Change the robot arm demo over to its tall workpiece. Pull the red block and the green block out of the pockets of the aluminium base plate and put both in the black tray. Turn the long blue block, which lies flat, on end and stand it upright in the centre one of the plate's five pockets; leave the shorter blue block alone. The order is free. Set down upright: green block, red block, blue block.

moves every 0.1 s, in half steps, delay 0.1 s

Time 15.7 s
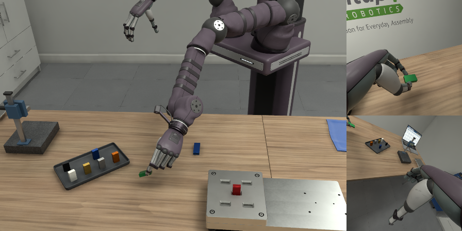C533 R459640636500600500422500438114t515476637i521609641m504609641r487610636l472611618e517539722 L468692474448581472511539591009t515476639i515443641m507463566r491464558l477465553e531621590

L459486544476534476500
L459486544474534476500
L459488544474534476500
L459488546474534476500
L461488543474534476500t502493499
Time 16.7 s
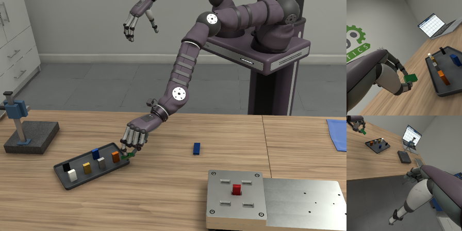C533 R459640636500600500422500438114t515476637i521609641m504609641r487610636l472611618e517539722 L452688490462585463563553556009t516477640i515443641m507463566r491464558l477465553e527619600

L459490546474534476500
L461490543474534476500
L461490545474534478500
L461490545474534476500
L461492545474534476500
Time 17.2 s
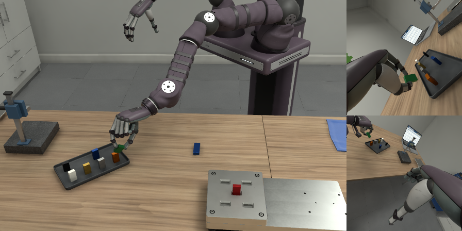C533 R459640636500600500422500438114t515476637i521609641m504609641r487610636l472611618e517539722 L444686499467583456583548529009t516477640i515443641m507463566r491464558l477465553e525620604

L461492545476534476500
L461492545476534476500e496508511
L461494545476534476500
L463496543474534476500
L465496543474534478500
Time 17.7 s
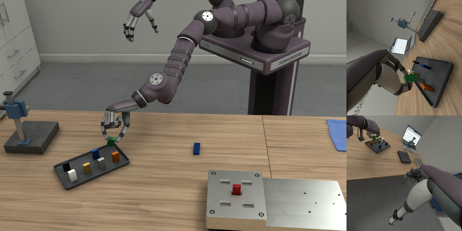C533 R459640636500600500422500438114t515476637i521609641m504609641r487610636l472611618e517539722 L434685509470580447594533496009t516477640i515443641m507463566r491464558l477465553e524621608

L466498540474534478500t499493499
L468502540476534476500
L472506535476532476500
L475510531476532476500
L482514523479528481500
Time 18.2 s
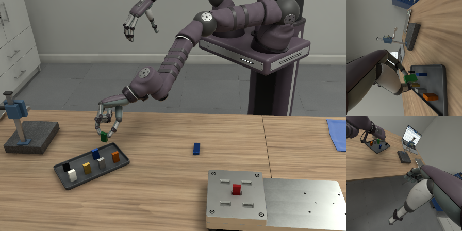C533 R459640636500600500422500438114t515476637i521609641m504609641r487610636l472611618e517539722 L427685516470575441595515471009t515477640i515443641m507463566r491464558l477465553e524622608

L491514516485522486500
L497510509490514492500
L501506504495508495500
L500504502497504496500
hold
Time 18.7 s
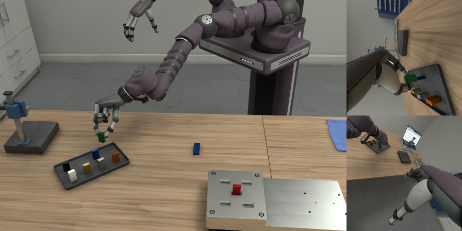C533 R459640636500600500422500438114t515476637i521609641m504609641r487610636l472611618e517539722 L425688519469571437590501456009t515477640i515443641m507463566r491464558l477465553e525624607

hold
hold
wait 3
Lt501493498i500507498
hold
hold
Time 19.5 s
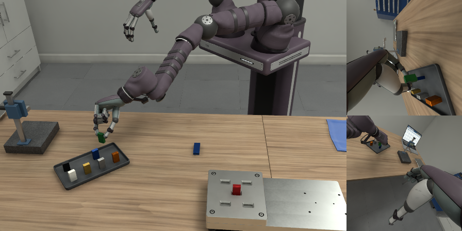C533 R459640636500600500422500438114t515476637i521609641m504609641r487610636l472611618e517539722 L424688519469571437590500456009t515476640i515443641m507463566r491464558l477465553e525625606

L502510500
L502526500
L502544500502498498500
L500552500
L500548500502496500500e511544480
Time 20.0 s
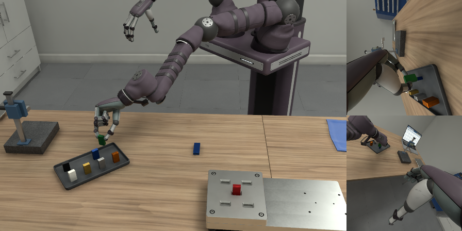C533 R459640636500600500422500438114t515476637i521609641m504609641r487610636l472611618e517539722 L424693519470572437590500457009t516476639i514443641m507463566r491464558l477465553e526628604

L500540502
L502528500
L502522502500500500500t500495499i501505498
L504514499t500498500i500502500
Lt500501500i500499500
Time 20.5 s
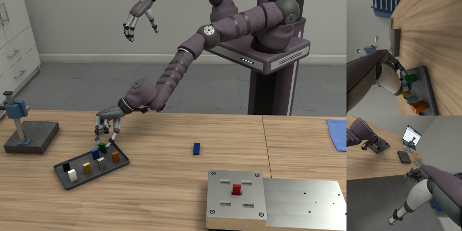C533 R459640636500600500422500438114t515476637i521609641m504609641r487610636l472611618e517539722 L424701519471572437591500458009t516476639i514443641m507463566r491464558l477465553e527634602

Lt500503500i500497500
Lt500505500i500495500
Lt500509500i501490500m500502506r500502505l501502504
Lt500504500i501493500m500503509r500504508l500502505
Lm500502509r500504508l500502506
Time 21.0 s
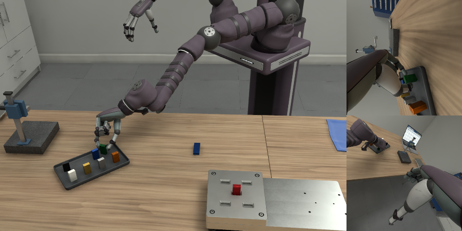C533 R459640636500600500422500438114t515476637i521609641m504609641r487610636l472611618e517539722 L424702519471572437591500458017t516482640i514437641m507463567r491464559l477465554e527634602

Lm500500507r500501506l500501506
Lm500500505r500500504
Lt499500500r500500503
Ll500501501
hold
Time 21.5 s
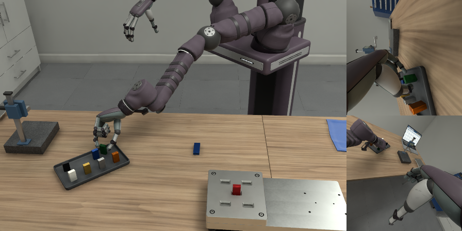C533 R459640636500600500422500438114t515476637i521609641m504609641r487610636l472611618e517539722 L424702519471572437591500458020t515483639i515433641m507465579r491468570l478469562e527634602

hold
L502480502
L502462502
L506446499502496502500
L513442494505492503500t500496500i500505499
L531448480512482508500
L553454466516472511500i500504500
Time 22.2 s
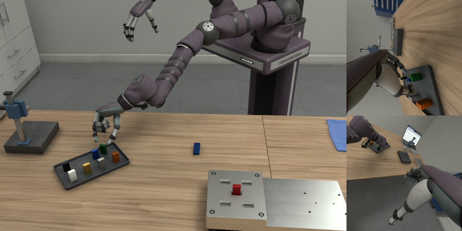C533 R459640636500600500422500438114t515476637i521609641m504609641r487610636l472611618e517539722 L425694518472573438592501460017t515482639i515435641m507465579r491468570l478469562e525627605

L575464452520464513500t500496499i500505499e492456522
L588470444521462515500t500501500i500499500e493460517
L595476439523460516500t500500501i500499500e497468509
L599478436523460516500t500501501e502462498
L600478434523460516500e504464489
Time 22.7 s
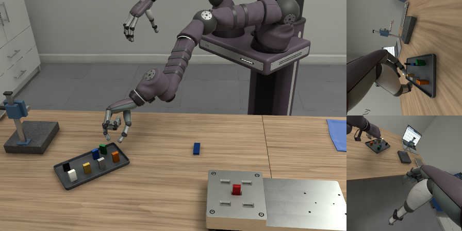C533 R459640636500600500422500438114t515476637i521609641m504609641r487610636l472611618e517539722 L439688509478578442597514482013t515480639i515437640m507465579r491468570l478469562e524620609

L600480434523460514500
L600480434523460514500
L600480434523460514500
L601480436521460517500
L601482436521460517500e517464467
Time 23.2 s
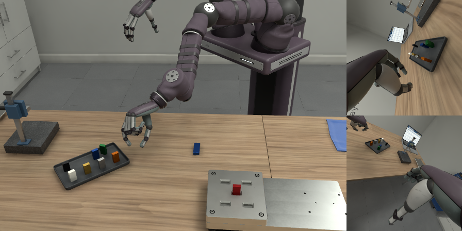C533 R459640636500600500422500438114t515476637i521609641m504609641r487610636l472611618e517539722 L460684496484585450596526514013t515479640i515437640m507465579r491468570l478469562e525611605

L602482434523460516500e520468462
L602484434523460514500
L602484434523460514500
L602484434523460516500
L602484434523460516500
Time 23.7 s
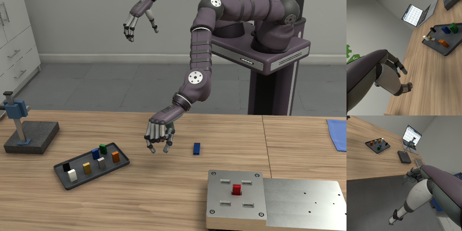C533 R459640636500600500422500438114t515476637i521609641m504609641r487610636l472611618e517539722 L481681483487591461584532545013t515479640i515437640m507465579r491468570l478469562e530603597

L602486434523460516500e540466440
L602486434523460514500e544468440
L602488436523460514500e548470439
L602488436523460516500e556468436
L602490436523460516500e563470432
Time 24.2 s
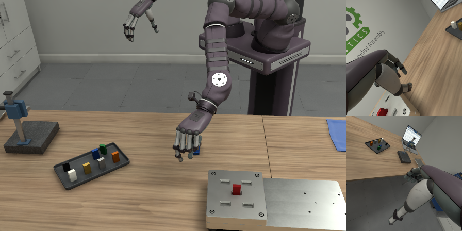C533 R459640636500600500422500438114t515476637i521609641m504609641r487610636l472611618e517539722 L504679468486595474560530574013t515479640i515437640m507465579r491468570l478469562e541594582

L604490433523460516500e569472431
L602490434523460516500
L602490436521460517500
L601492438521460517500
L594500443521462515500e586490436
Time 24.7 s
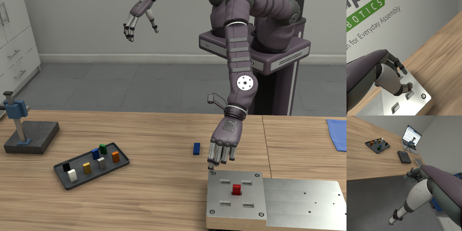C533 R459640635500600500422500438114t515476637i521609641m504609641r487610636l472611618e517539722 L525678455480597485533521592013t515479640i515437640m507465579r491468570l478469562e557588568

L581506449521464515500e581500441
L559512463516472511500e560508457
L537514477512480508500
L517514491507488505500
L510510496503492504500
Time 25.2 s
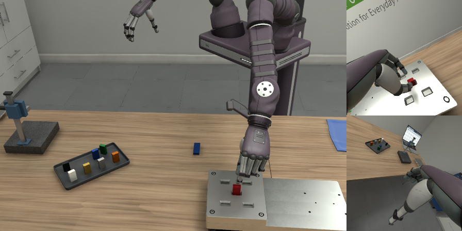C533 R459640635500600500422500438114t515476637i521609641m504609641r487610636l472611618e517539722 L538680447474596492511511599013t515479640i515437640m507465579r491468570l478469562e569588559

hold
hold
hold
hold
hold
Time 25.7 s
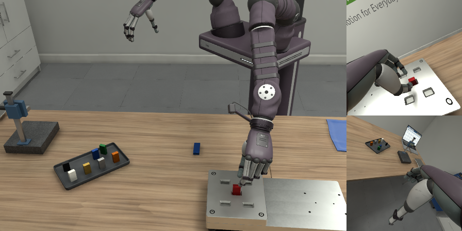C533 R459640635500600500422500438114t515476637i521609641m504609641r487610636l472611618e517539722 L539681446473596492508510599013t515479640i515437640m507465579r491468570l478469562e569589559

hold
L501498504
L499498504
hold
L499498504
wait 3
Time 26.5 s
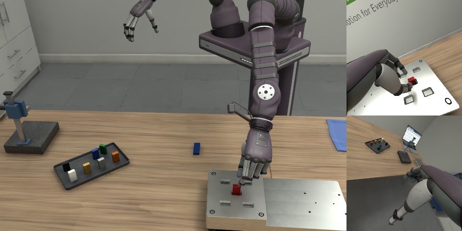C533 R459640635500600500422500438114t515476637i521609641m504609641r487610636l472611618e517539722 L538681447473596492508510599013t515479640i515437640m507465579r491468570l478469562e569589559

L494506499
L487516494
L487526494
L493530497
L498528500
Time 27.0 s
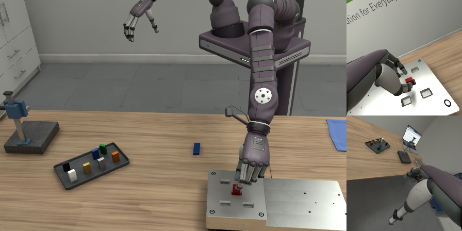C533 R459640635500600500422500438114t515476637i521609641m504609641r487610636l472611618e517539722 L537684446473596492508510599013t515479640i515437640m507465579r491468570l478469562e568592558

L500526502
L502516502500500500500
hold
hold
Lt500494499i500504500
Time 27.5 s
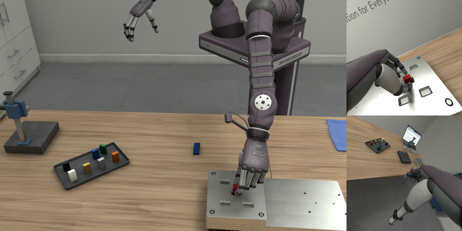C533 R459640635500600500422500438114t515476637i521609641m504609641r487610636l472611618e517539722 L537689446473596492508510599013t515479640i515437640m507465579r491468570l478469562e568595557

hold
Lt500494500i500505500
Lt500497500i500505500
Lt500497500i500505500
Lt500496500i500505500
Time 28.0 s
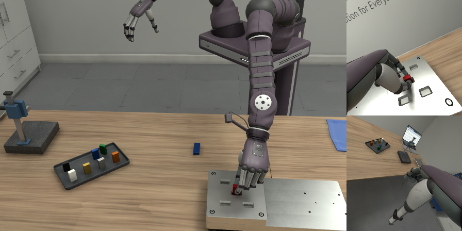C533 R459640635500600500422500438114t515476637i521609641m504609641r487610636l472611618e517539722 L537689446473596492508510599004t515473640i515443641m507465579r491468570l478469562e568595557

Li500505500
Lt500496500i500505500
Lt500498499i500504498
Lt501491498i501509496m500499497r500499497l500499498
Lt501486495i502514493m500500496r500500496l500499497
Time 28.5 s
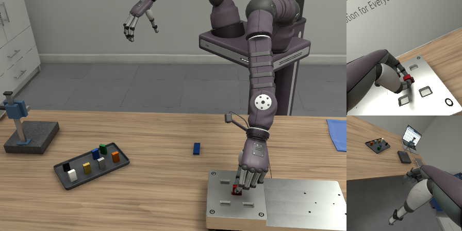C533 R459640635500600500422500438114t515476637i521609641m504609641r487610636l472611618e517539722 L537689446473596492508510599000t515471640i515447640m507465579r491468569l477469562e568595557

Lt501484495m500500496r500500496
Lt501484495i502515494m500500496r500499496l500499497
Lm500500496r500499496l500499497
Lm500500496l500499497
Lm500500496r500499497l500499497
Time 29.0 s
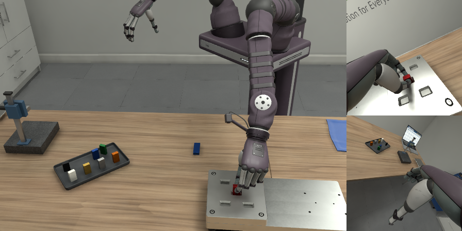C533 R459640635500600500422500438114t515476637i521609641m504609641r487610636l472611618e517539722 L537689446473596492508510599000t515469639i515448640m507465572r491467563l477467557e568595557

hold
Lm500500496r500499497l500499497
hold
L500488502m500499497r500499497l500499498
L500470502
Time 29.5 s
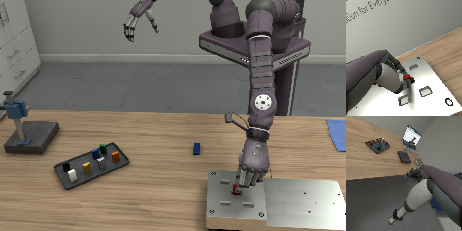C533 R459640635500600500422500438114t515476637i521609641m504609641r487610636l472611618e517539722 L537689446473596492508510599000t515469639i515448640m507465567r491465559l477465553e568595557

L495454507500502500500
L486444513500504500500m500498499r500499500l500499499
L464448529500508500500
L434460550500512500500e477464528
L406474569500516500500e460470537
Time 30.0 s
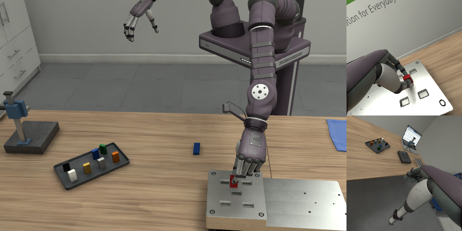C533 R459640635500600500422500438114t515476637i521609641m504609641r487610636l472611618e517539722 L531679449473596493512510599000t515469639i515448640m507462565r491464558l477464552e568587560

L392486580500516500500e451476545
L386494583500516500500e449484545
L384498583500516500500e449490545
L383500583500516500500e451494543
L383500583500516500500e453496543
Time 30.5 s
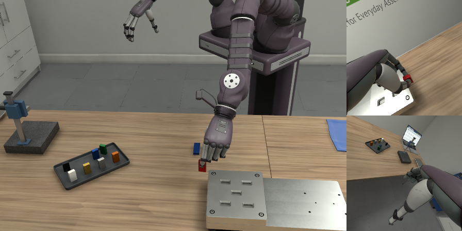C533 R459640635500600500422500438114t515476637i521609641m504609641r487610636l472611618e517539722 L508678465472596496523510597000t515469639i515448640m507462565r491464558l477464552e558584570

L385502585500516500500e456500540
L385502585500516500500e460504537
L384502583500516500500e465508532
L384504583500516500500e468510528
L384506583500516500500e473512521
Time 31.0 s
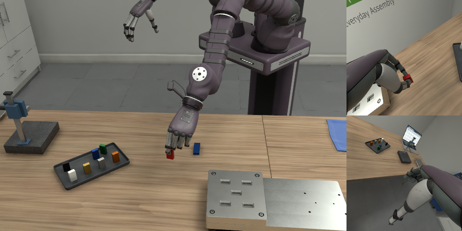C533 R459640636500600500422500438114t515476637i521609641m504609641r487610636l472611618e517539722 L485679481472596499533510594000t515469639i515448640m507462565r491464558l477464552e551584576

L384504581500516500500e482514511
L397506575500516500500e497516492
L417506559500512502500e517516471
L439504545500510502500e533514456
L448498538500508502500e525518459
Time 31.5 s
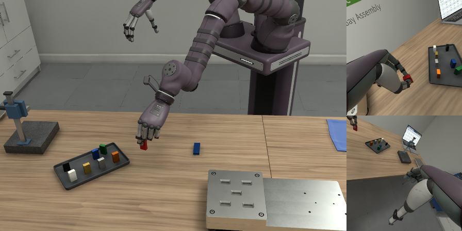C533 R459640636500600500422500438114t515476637i521609641m504609641r487610636l472611618e517539722 L462681496473596502543510589000t515469639i515448640m507462565r491464558l477464552e549586576

L450500537500508502500e510522476
L431502548500510500500
L412508564500512500500
L397514575500514500500
L397522575500516500500
